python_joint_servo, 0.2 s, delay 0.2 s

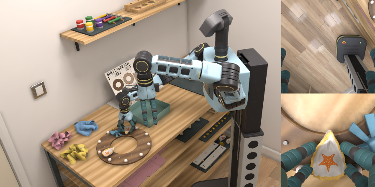R joints 52 18 -55 55 50 -84 43, 571 -179 41, 0 0 -100, 96 -27 0, 30, tips 19 -23 130, 19 23 130, -19 31 131, -19 -31 131. L joints -17 141 28 76 -43 102 -78, 452 357 524, 0 0 -100, 0 -100 0, 112, tips 19 66 131, 19 -66 131, -19 -66 131, -19 66 131. Torso joints 772. Base. Camera 495 1372 1242, -2 -85 -53, -99 8 -10
right.servo_j([0.912, 0.320, -0.965, 0.962, 0.869, -1.473, 0.756])
right.gripper.move(0.030)
right.move_thumb(0.019, -0.023, 0.130)
right.move_index(0.019, 0.023, 0.130)
right.move_middle(-0.019, 0.031, 0.131)
right.move_ring(-0.019, -0.031, 0.131)
left.servo_j([-0.292, 2.453, 0.493, 1.335, -0.757, 1.777, -1.358])
left.gripper.move(0.112)
left.move_thumb(0.019, 0.066, 0.131)
left.move_index(0.019, -0.066, 0.131)
left.move_middle(-0.019, -0.066, 0.131)
left.move_ring(-0.019, 0.066, 0.131)
torso.move(0.772)
base.move(0.000, 0.000, 0.000)

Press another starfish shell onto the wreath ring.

right.servo_j([0.910, 0.305, -0.968, 0.927, 0.865, -1.451, 0.744])
right.gripper.move(0.015)
right.move_thumb(0.018, -0.016, 0.128)
right.move_index(0.019, 0.013, 0.127)
right.move_middle(-0.019, 0.012, 0.126)
right.move_ring(-0.019, -0.012, 0.126)
left.servo_j([-0.296, 2.455, 0.494, 1.331, -0.756, 1.777, -1.359])
